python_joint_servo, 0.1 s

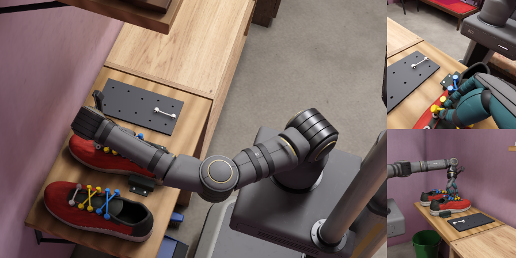R joints -55 91 -96 65 65 106 167, 517 71 98, 35 -39 -85, -94 -17 -31, 0, tips 12 30 104, 13 48 105, 5 37 63. Torso joints 458. Base. Camera 217 901 1515, 7 -54 -84, -95 -30 11
arm.servo_j([-0.952, 1.585, -1.678, 1.129, 1.135, 1.858, 2.912])
arm.gripper.move(0.000)
arm.move_thumb(0.012, 0.030, 0.104)
arm.move_index(0.013, 0.048, 0.105)
arm.move_middle(0.005, 0.037, 0.063)
torso.move(0.458)
base.move(0.000, 0.000, 0.000)

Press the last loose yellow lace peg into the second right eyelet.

arm.servo_j([-0.958, 1.583, -1.679, 1.139, 1.132, 1.860, 2.909])
arm.gripper.move(0.003)
arm.move_index(0.012, 0.055, 0.107)
arm.move_middle(0.005, 0.037, 0.062)
